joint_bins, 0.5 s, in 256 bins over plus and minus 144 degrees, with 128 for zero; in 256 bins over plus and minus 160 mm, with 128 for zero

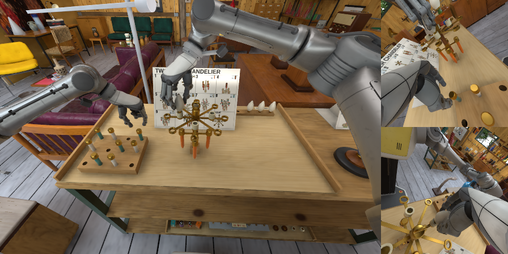R joints 96 37 -63 90 129 -77 -49, 559 65 1063, 0 0 -100, -56 83 0, 27, tips 15 28 135, 26 74 136, 7 70 136, -11 43 71. L joints 49 68 -34 116 101 -71 -22, 583 247 937, 0 0 -100, -26 97 0, 21, tips 14 -25 135, 16 -78 136, 7 -47 80, -11 -44 71. Torso joints 630. Base. Camera 140 7 1334, 74 3 -68, 4 -100 0

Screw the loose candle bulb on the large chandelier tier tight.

128 128 128 129 127 129 130 28 128 134 125 128 118 126 128 128 126 128 128 124 128 128 128 128 128 128 128 52 128 128 128 128 128 128 128 128 128 128 128 128 128 128 128 128
